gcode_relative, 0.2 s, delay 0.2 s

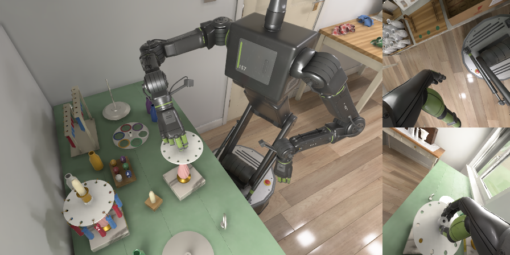R 506 9 1015, -9 9 -99, 43 90 4, 16, tips 16 32 124, 24 64 125, 7 61 125, -10 43 56, -22 42 51. L 85 268 698, -78 7 -62, -62 -19 76, 96, tips 15 12 123, 21 -106 124, 4 -106 125, -13 -107 122, -28 -104 102. Base. Camera 830 400 1630, -48 -49 -73, -71 70 -1

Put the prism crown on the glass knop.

T1 G91 G1 X0.1 Y0.8 Z-8.1 A0.0 B0.0 C0.0 S0.9
